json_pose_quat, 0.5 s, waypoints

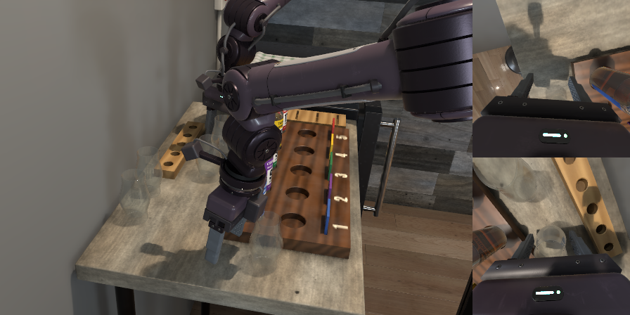R 554 -82 900, 8 15 -98, 89 -46 0, 72. L 472 272 901, 17 -6 -98, -30 -95 0, 72. Base. Camera 351 894 1414, 15 -86 -49, -98 -19 4
{"right": {"position": [0.554, -0.082, 0.900], "rotation": [0.046, -0.850, -0.520, -0.074], "gripper": 0.072}, "left": {"position": [0.472, 0.272, 0.901], "rotation": [0.016, 0.984, -0.151, 0.088], "gripper": 0.072}, "base": [0.000, 0.000, 0.000]}

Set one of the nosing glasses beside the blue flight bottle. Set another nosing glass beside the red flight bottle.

{"left": {"position": [0.449, 0.257, 0.903]}}
